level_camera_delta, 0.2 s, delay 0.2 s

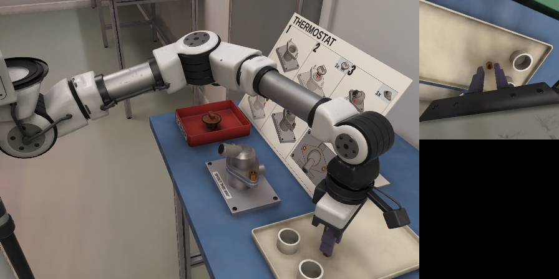R 217 529 429, 0 100 0, -65 0 -76, 24. Camera 568, 0 58 81, 100 0 0

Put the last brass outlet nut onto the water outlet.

R499509500501500500497
